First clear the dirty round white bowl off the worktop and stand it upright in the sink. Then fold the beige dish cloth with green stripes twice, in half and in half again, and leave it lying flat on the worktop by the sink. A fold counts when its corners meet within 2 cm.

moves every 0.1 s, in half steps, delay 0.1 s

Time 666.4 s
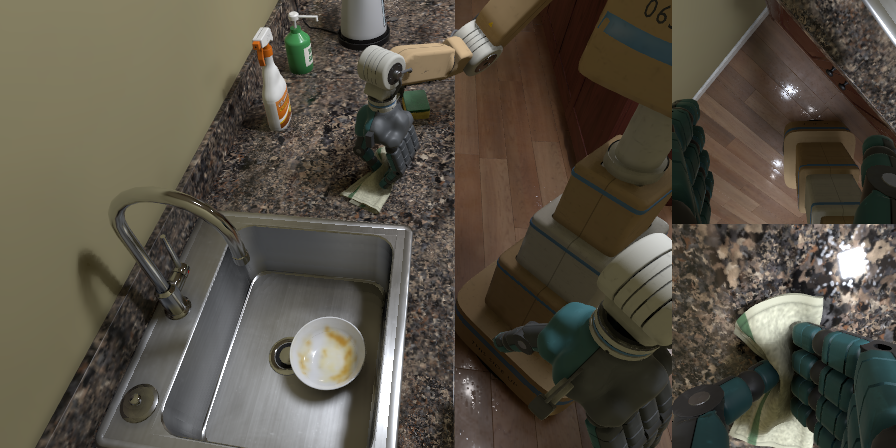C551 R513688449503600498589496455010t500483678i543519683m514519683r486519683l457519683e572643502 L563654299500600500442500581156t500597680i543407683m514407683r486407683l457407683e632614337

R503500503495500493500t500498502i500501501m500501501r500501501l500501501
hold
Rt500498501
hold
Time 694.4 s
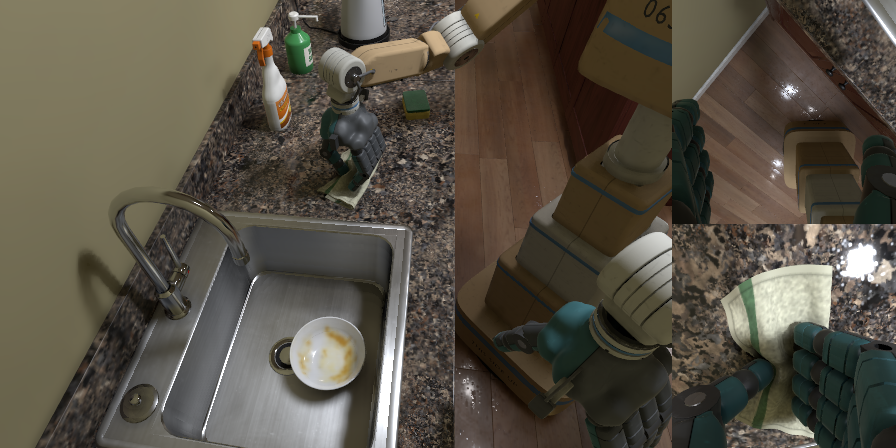C551 R494688448502600499591497459019t500475681i543520683m514520683r486520683l457520683e560635496 L563654299500600500442500581156t500597680i543407683m514407683r486407683l457407683e633614337

Rt500499500
Rt500503499i500501500m500501500l500501500
Rt500506498i500499500m500499500r500498500l500499500
R504502501499502499500t500507498i500498500m500498500l500498500
R504502501498502496500
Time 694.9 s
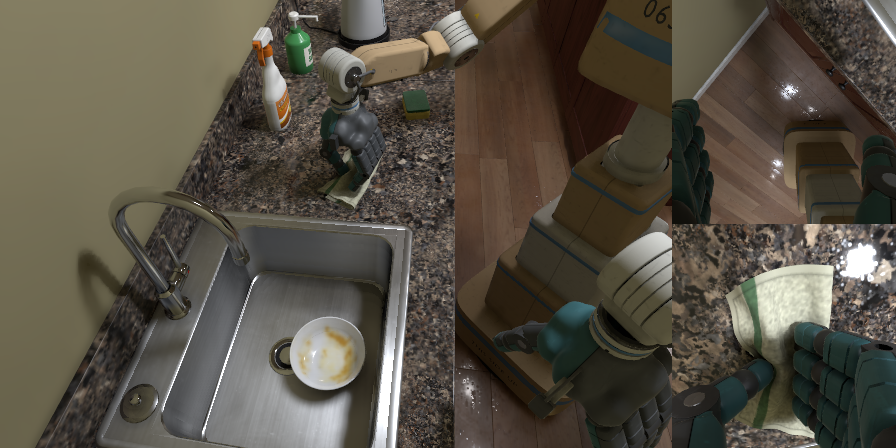C551 R494688448503600499591497459019t500476680i543520683m514520683r486520683l457520683e560635496 L563654299500600500442500581156t500597680i543407683m514407683r486407683l457407683e633614337

R504500501498500496500t500503499
R504500501498500496500t500499500i500501500m500501500r500501500l500501500
R506502500t500495501i500504500m500504500r500504500l500504500
Rt500494501
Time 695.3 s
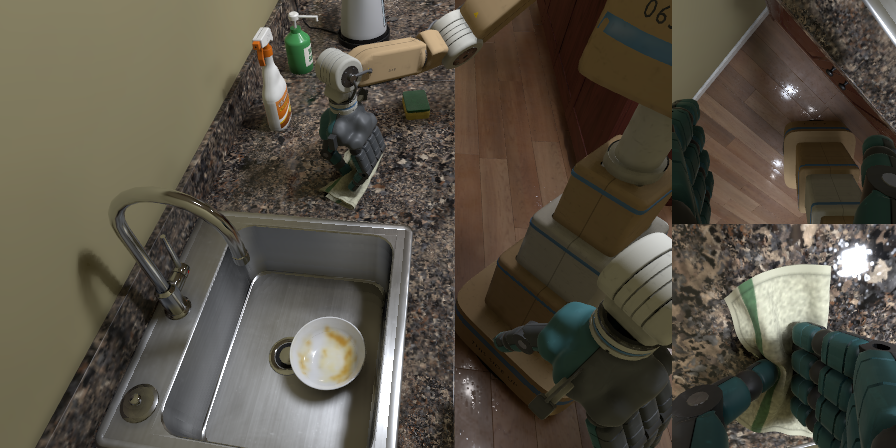C551 R494688448506600497591494458013t500480679i543519683m514519683r486519683l457519683e559634496 L563654299500600500442500581156t500597680i543407683m514407683r486407683l457407683e633614337

R510500498t500492502i500506501m500506501r500506501l500506501
R510500498t500492501i500506501m500506501r500506501l500506501
R510502498t500491501i500507501m500507501r500507501l500507501
R508502500t500492500i500506500m500506500r500506500l500506500
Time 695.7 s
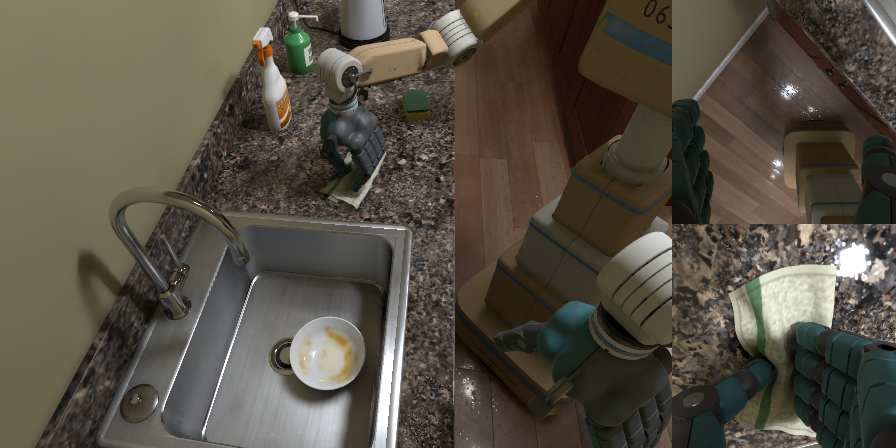C551 R495688447506600497591493458023t500474680i543523683m514523683r486523683l457523683e559634496 L563654299500600500442500581156t500597680i543407683m514407683r486407683l457407683e633614337

Rt500493500i500505500m500505500r500505500l500505500
hold
Rt500497500
Rt500504500i500498500m500498500r500498500l500498500
